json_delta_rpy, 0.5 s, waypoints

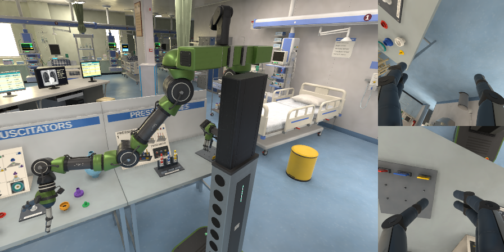R 358 -334 896, 0 1 -100, -25 97 1, 48, tips 0 -33 145, 12 32 146, -12 32 147. L 320 820 987, 18 44 -88, -89 -30 -34, 126, tips 0 75 145, 12 -73 147, -12 -73 147. Base. Camera -602 794 1717, 67 -63 -39, -68 -73 2

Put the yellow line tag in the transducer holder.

{"right": {"position": {"x": -24.3, "y": -59.0, "z": -66.3}, "rotation": {"roll": -0.8, "pitch": -0.1, "yaw": -0.8}, "thumb": {"thumb_x": 0.0, "thumb_y": 0.1, "thumb_z": 0.0}, "index": {"index_x": 0.0, "index_y": 0.4, "index_z": 0.0}, "middle": {"middle_x": 0.0, "middle_y": -0.4, "middle_z": 0.0}}, "left": {"position": {"x": 0.3, "y": 0.1, "z": -0.2}, "index": {"index_x": 0.0, "index_y": -0.1, "index_z": -0.1}, "middle": {"middle_x": 0.0, "middle_y": -0.1, "middle_z": -0.1}}}
